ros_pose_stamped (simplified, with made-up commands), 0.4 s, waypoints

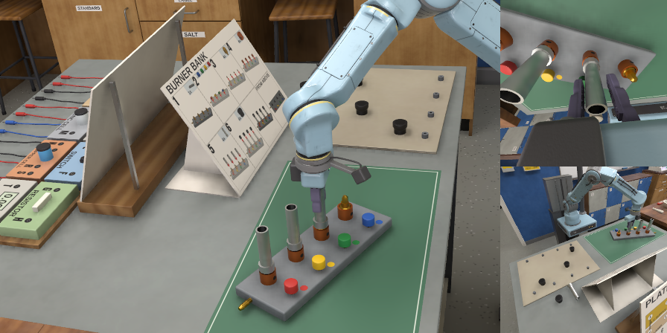R 538 280 110, 0 0 -100, 2 -100 0, 31. Base. Camera 261 1320 860, 31 -80 -52, -95 -30 -11
pose: {position: {x: 0.5380, y: 0.2800, z: 0.1101}, orientation: {x: -1.000, y: -0.010, z: 0.001, w: 0.001}}
gripper: {position: 0.0312}
base: {forward: 0.0000, left: 0.0000, turn_left: 0.000}

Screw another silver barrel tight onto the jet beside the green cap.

pose: {position: {x: 0.5316, y: 0.2796, z: 0.1102}, orientation: {x: -0.972, y: -0.236, z: 0.001, w: 0.001}}
